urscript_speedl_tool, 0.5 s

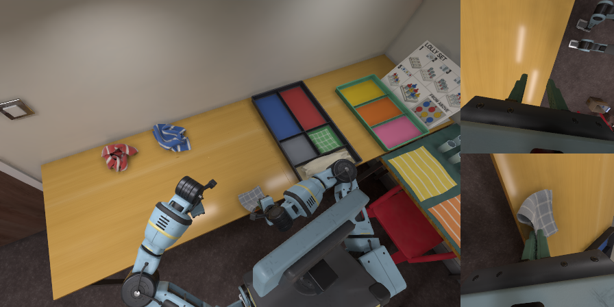R 183 1070 301, -22 83 51, -34 -55 76, 3. L -99 932 246, 0 100 0, 40 0 -92, 40. Base. Camera 1943, 4 89 46, 100 -4 0

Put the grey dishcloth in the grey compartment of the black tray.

speedl(in_tool([-0.035, 0.099, -0.051, 0.07, 0.00, 0.00]), a=5) # right
rq_move(249) # right
speedl(in_tool([0.000, 0.000, 0.000, 0.00, 0.00, 0.00]), a=5) # left
rq_move(163) # left
set_base([0.000, 0.000, 0.000])
